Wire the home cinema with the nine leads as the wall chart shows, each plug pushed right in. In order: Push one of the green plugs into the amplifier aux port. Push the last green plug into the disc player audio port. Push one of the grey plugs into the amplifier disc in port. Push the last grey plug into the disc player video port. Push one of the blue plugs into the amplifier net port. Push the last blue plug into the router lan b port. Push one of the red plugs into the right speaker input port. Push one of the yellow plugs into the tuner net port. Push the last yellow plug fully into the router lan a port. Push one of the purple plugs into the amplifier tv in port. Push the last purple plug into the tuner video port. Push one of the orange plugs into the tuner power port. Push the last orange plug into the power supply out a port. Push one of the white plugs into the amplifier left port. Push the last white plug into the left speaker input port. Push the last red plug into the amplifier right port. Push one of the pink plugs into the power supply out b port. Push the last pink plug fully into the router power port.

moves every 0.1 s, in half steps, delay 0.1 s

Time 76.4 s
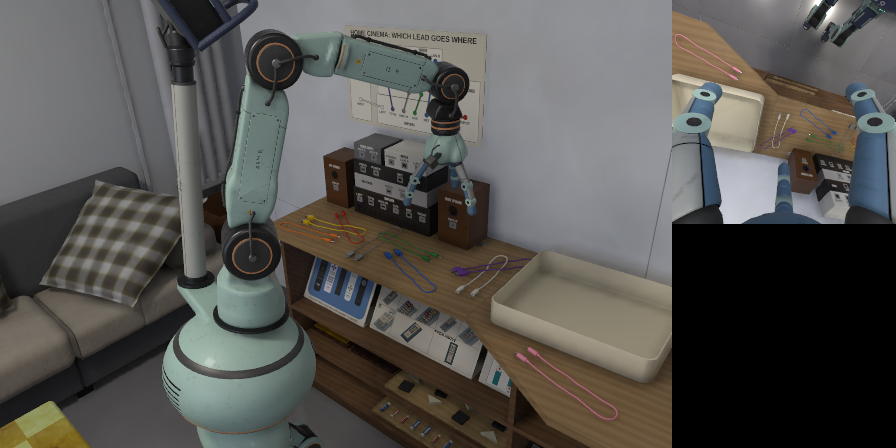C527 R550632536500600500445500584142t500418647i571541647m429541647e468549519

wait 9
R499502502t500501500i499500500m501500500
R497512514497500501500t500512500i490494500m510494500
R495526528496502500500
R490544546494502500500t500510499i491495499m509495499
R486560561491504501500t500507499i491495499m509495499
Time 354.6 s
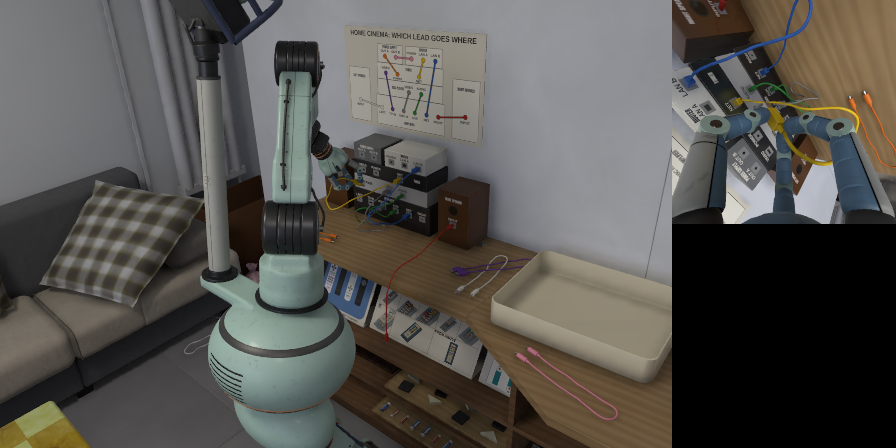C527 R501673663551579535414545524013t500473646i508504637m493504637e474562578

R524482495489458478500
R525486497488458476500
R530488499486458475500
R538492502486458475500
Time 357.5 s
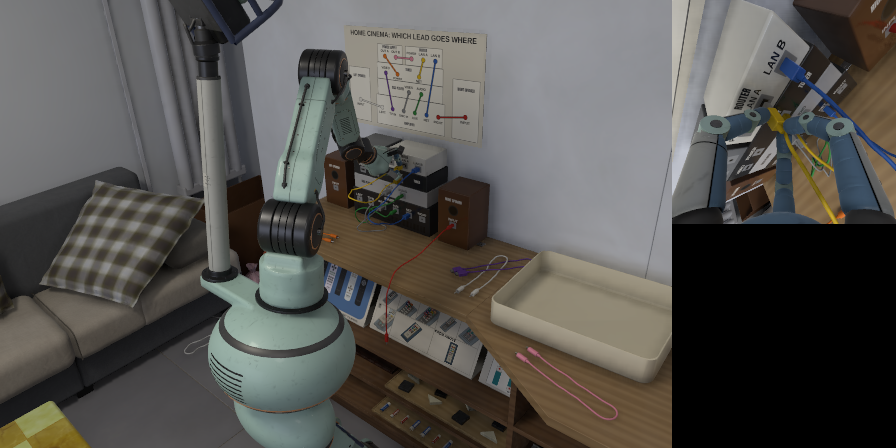C527 R535672677556560557460580455013t500473646i508504637m493504637e488570585

hold
R504502502
R505502504
R507500505
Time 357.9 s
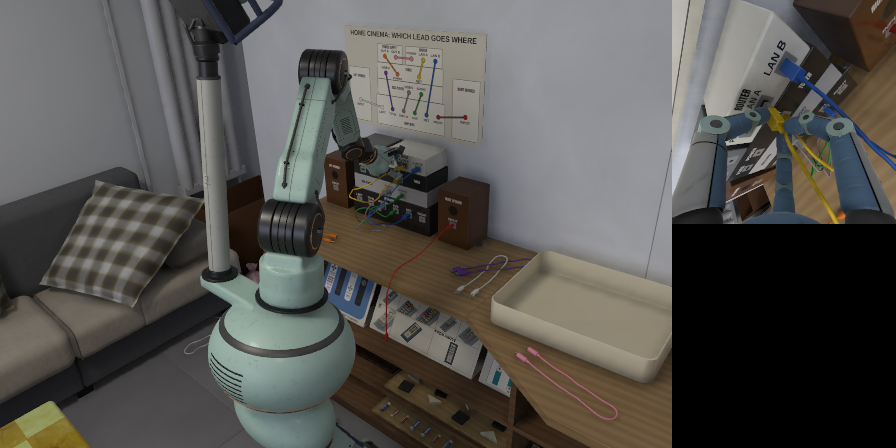C527 R536673677556560557460580455013t500473646i508504637m493504637e488570585

R507500505
R505500504
R505500504
hold
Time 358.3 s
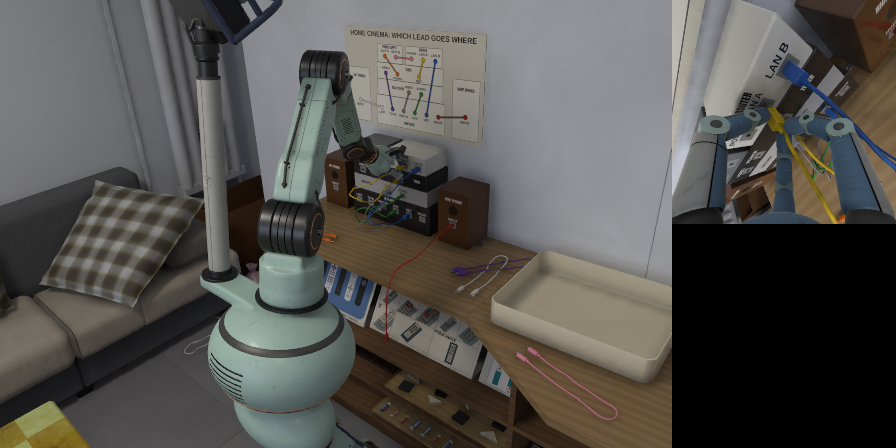C527 R537673678556560557460580455013t500474646i508504637m493504637e488571585

R503500503
hold
hold
hold
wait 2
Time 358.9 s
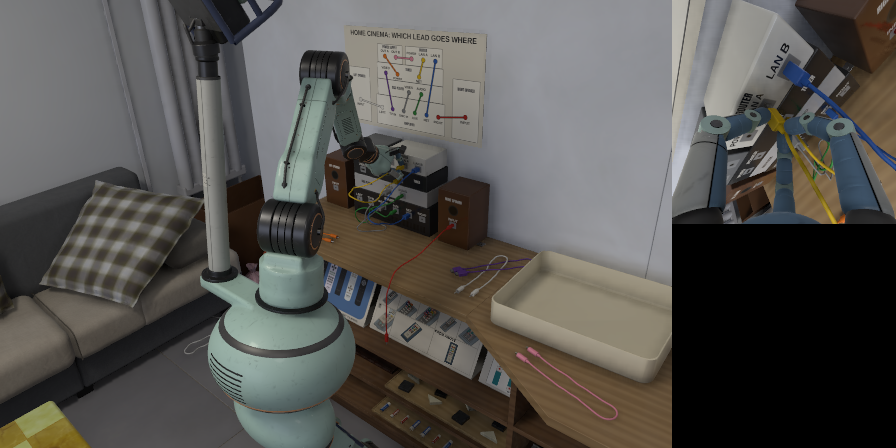C527 R537673679556560557460580455013t500474646i508505637m493505637e488571585

R507500505
R510500508
R511498511
R512498513
R512498513
